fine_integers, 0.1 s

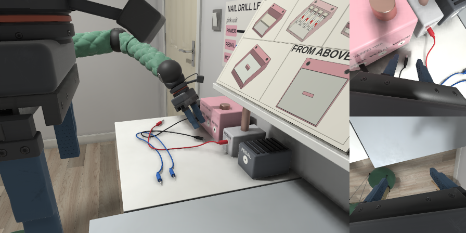R 475 -665 279, 0 0 -100, 0 -100 0, 110. L 817 -109 67, 42 -37 -83, -67 -75 0, 46. Base. Camera 531 -870 411, 23 90 -37, 97 -25 -1
47536,-66527,27905,-31381,2,-62,11000,81723,-10906,6735,26339,-10051,8071,4596,0,0,0

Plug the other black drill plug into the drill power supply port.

47496,-66544,27919,-31380,3,-74,11000,81687,-10876,6227,26383,-9987,8070,4596,0,-3,-4
